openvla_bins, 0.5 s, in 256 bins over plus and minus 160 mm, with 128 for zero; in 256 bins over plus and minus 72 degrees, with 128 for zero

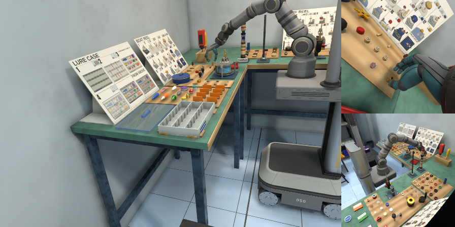R 274 -357 1602, 11 90 42, -91 -7 40, 28, tips 12 19 104, 20 59 105, 5 60 105. Base. Camera 1223, -11 -90 -42

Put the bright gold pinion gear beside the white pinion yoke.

130 138 134 128 129 128 49 128 134 128 128 122 128 128 124 128 128 128 128
